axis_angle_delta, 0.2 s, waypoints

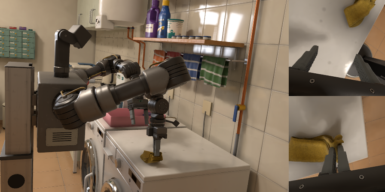R 448 -171 909, 0 -13 -99, -1 -99 13, 6. L 456 79 975, 4 -42 -91, -94 -34 11, 80. Base. Camera -50 -1242 1375, 36 92 -18, 93 -35 8

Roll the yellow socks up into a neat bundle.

right position: 0.0 1.3 1.2; rotation: -0.97 -0.04 -0.25 3.9; gripper: 0.6
left position: 0.0 0.0 0.0
